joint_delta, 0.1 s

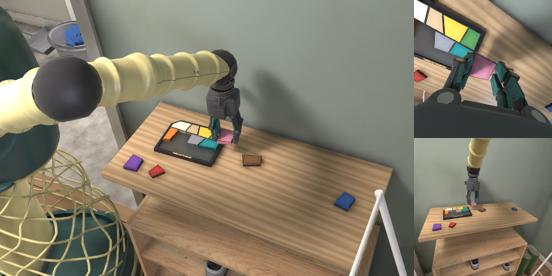R joints 124 22 48 104 -62 -59 -16, 720 -37 85, 0 0 -100, 98 -20 0, 48. Torso joints 629. Base. Camera 840 -1040 1076, -12 70 -71, 99 8 -10

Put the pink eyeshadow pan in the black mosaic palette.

R498506512520485498431497 B500500500
